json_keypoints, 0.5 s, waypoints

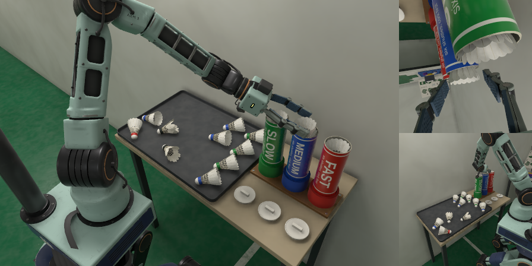R 494 -346 273, 23 -87 -43, 97 26 0, 76. Camera -214 -517 845, 60 46 -66, 56 -82 -6
{"arm": {"points": [466.1, -241.6, 324.9, 447.7, -358.6, 273.1, 540.7, -333.7, 273.3]}}

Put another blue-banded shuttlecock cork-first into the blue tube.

{"arm": {"points": [469.9, -219.4, 365.6, 451.2, -334.4, 309.5, 544.1, -309.4, 309.8]}}
